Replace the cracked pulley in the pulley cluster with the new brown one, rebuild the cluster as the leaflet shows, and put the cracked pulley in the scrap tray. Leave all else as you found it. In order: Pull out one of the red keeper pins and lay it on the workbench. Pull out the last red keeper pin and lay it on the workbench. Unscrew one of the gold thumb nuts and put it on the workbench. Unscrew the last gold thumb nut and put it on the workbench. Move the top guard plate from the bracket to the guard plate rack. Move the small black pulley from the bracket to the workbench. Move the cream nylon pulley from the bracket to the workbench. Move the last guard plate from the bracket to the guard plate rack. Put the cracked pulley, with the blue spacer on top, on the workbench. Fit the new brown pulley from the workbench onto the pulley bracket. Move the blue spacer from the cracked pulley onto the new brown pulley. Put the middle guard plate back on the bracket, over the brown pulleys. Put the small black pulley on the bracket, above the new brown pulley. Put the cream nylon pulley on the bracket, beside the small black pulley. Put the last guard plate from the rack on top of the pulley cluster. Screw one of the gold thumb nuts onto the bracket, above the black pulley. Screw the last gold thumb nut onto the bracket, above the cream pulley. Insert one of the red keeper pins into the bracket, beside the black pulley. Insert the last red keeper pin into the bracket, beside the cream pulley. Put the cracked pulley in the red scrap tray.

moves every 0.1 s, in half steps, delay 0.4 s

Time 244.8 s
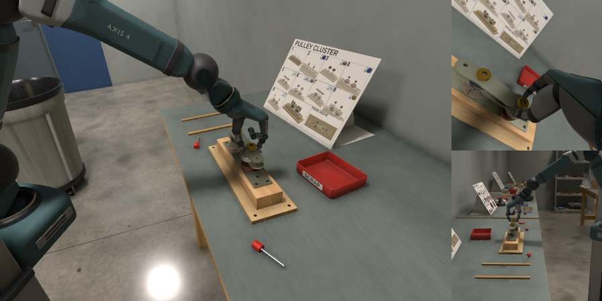C531 R510592413499600500597501525017t514525625i516568625m506544570e408497383

hold
Ri502490498
Rt499510498
Rt499510498
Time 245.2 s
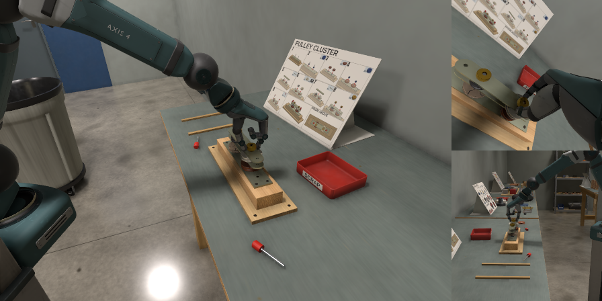C531 R510592414499600500597501525011t514528624i515564625m506544570e408497383

Rt499510498i502490497
hold
Rt499500500i501500500
Rt499497500i501503500
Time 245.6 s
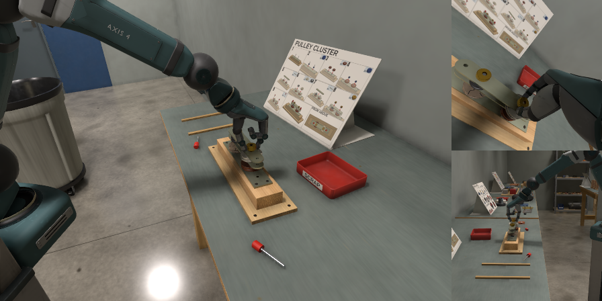C531 R510592414499600500597500525011t513528624i516564626m506544570e408497383

Rt499496500i501505500
hold
Rt501498500i499502500
Rt503499500i498501500
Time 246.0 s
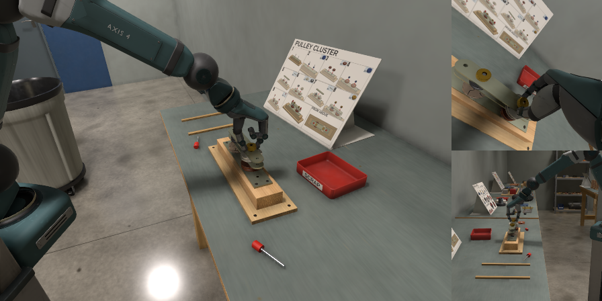C531 R510592413499600500597500525011t512528625i518564626m506544570e408497383

Ri497500500
Rt503501499i498498499
Rt501506499i499494499
Rt501511498i500489498
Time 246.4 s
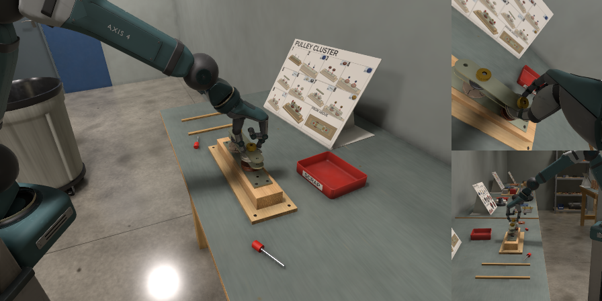C531 R510592413499600500597501525017t512524625i518568626m506544570e408497383

Rt501512498i501488498
Rt498510498
hold
hold
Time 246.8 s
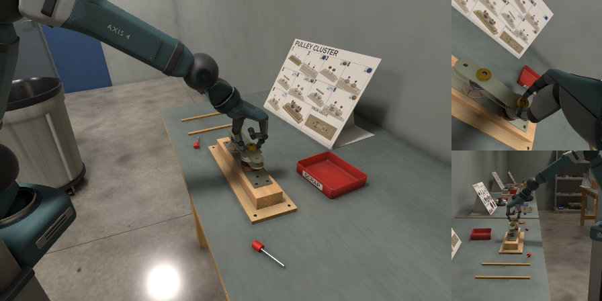C531 R510592413499600500597501525013t515527624i516565625m506544570e408497383

hold
Ri502490497
hold
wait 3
Rt501507499i501494498
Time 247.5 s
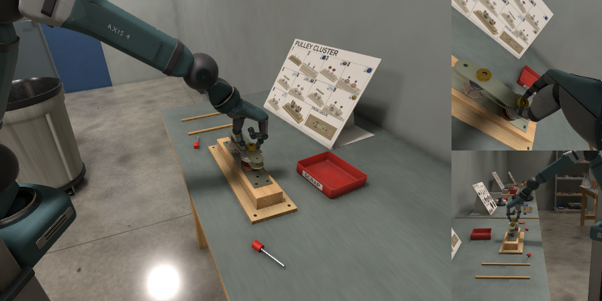C531 R510592414499600500597500525011t514529624i515564625m506544570e408497383

Rt500500499i501501500
Rt500495500i501505500
Ri500504500
R500500500
Rt501499500i499501500
hold
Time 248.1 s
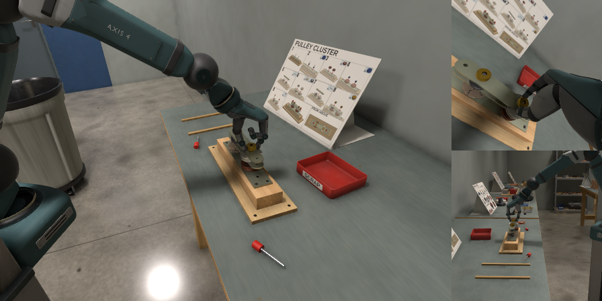C531 R510592413499600500597501525012t514528624i517565625m506544570e408497383

Rt499500500
Rt500500501m500500502
Rt501500500i499501500m500499504
hold
R500498500
R497494499
R497494499499500498500
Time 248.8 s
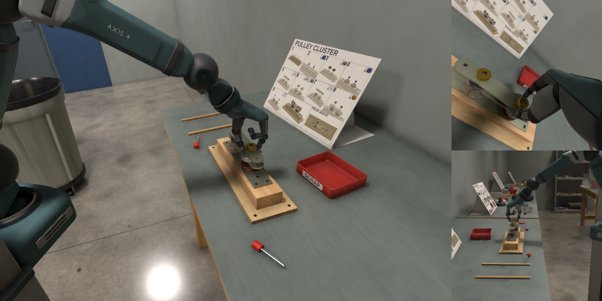C531 R510592413499600500597501525017t514524625i516568625m506544571e408497383

hold
R500500500
R500500500500500500500
hold
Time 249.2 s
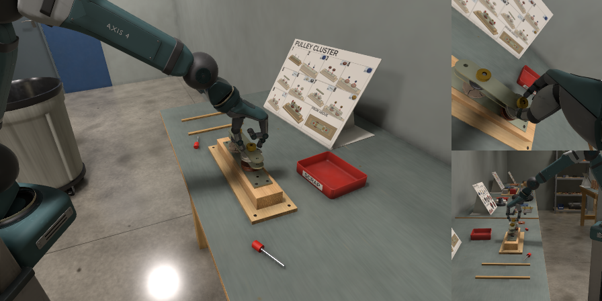C531 R509592413500600500597500525017t515524624i515569625m507543574e407497382

Rt500505500i500496500
hold
Ri500496500
Rt500504500
Rt500501500
Rt501504499i501495499m500500499
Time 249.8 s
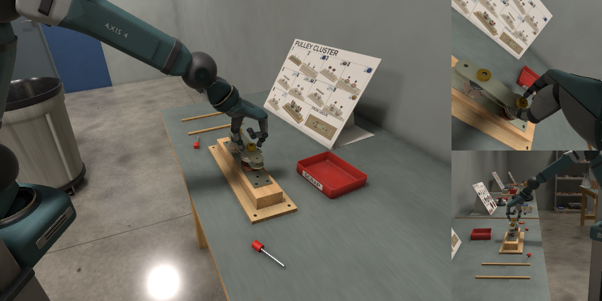C531 R509591413500600500597500525016t515525624i515569625m507543574e407497382

Rt501507498i501492498m500500497
hold
Rt501507498i501492498m500500497
Rm500500497
Rm500500497
Rm500500497
hold
Rm500500497
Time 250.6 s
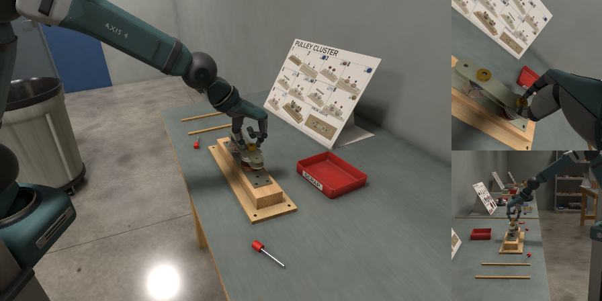C531 R509592413500600500597500525010t515530624i516565625m507543571e407497382

hold
Rm500500497
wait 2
Rm500501499
hold
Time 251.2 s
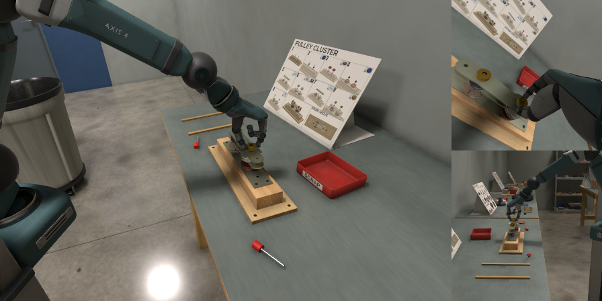C531 R509592413500600500597500525010t515530624i516565625m507543566e407497382

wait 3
Rt501504499i501496499m500500501
Rt500496500i500504500m500500502
Rt500495500i500505500m500500503
Ri499504500m500500503
Rt501498500
Rt502499500m500500502
Rt502501500i500499500
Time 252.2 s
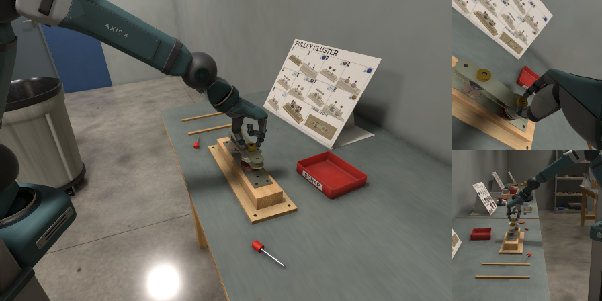C531 R509592413500600500597500525012t515529624i516566625m507544564e407497382

Rt501504500i500496500m500500502
Rt500509499i500491499
Rt500512498i501488498
Rt498510498i502489498m500500501
Rt497509498
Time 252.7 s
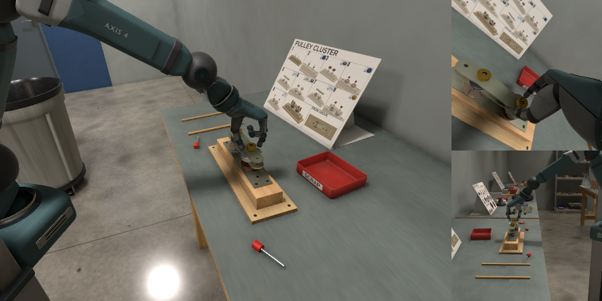C531 R509591413500600500597500525017t517525624i515570625m507544568e407497382

Rt496510498i503490498
Rt496510497i504490497
Rt495511498i505489497
Rt495512498i505488497
Rt495513498i504488497m500500501
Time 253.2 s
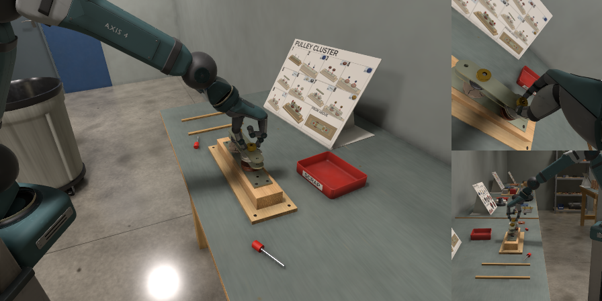C531 R509591413500600500597500525010t516530624i516565625m507544569e407497382

Rt497514498i503487497
Rt499514498
Rt495503500i503498500
Rt495500500i504501500
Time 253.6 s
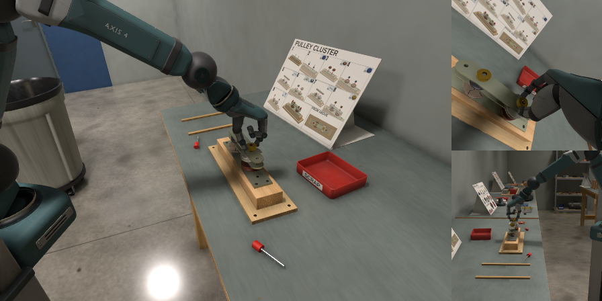C531 R509591413500600500597500525009t510530624i522564625m507544570e407497382

Rt495498500i504502500
Rt500496500i500504500
Rt508493500i493507500
Rt515492500i486508500
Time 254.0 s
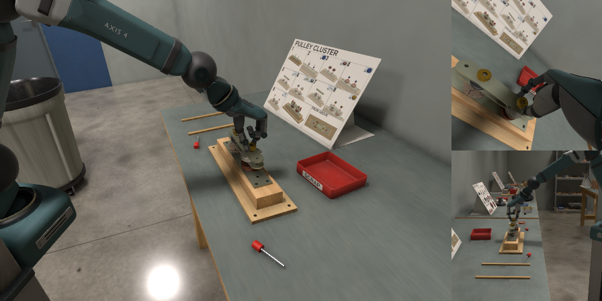C531 R509591413500600500597500525002t502535624i529560625m507544571e407497382

Rt516494499i485506500
Rt510499499i490500500
Rt505506499i497493499
Rt501511498i500488498
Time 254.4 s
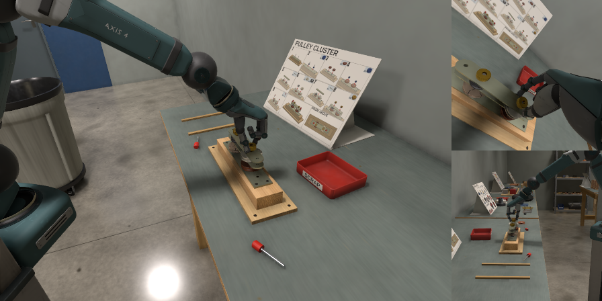C531 R509591413500600500597500525008t501531625i529565625m507544571e407497382

Rt499511498i502488498
Rt498509498
Rt498509498i503490498
Rt497510498i504490497
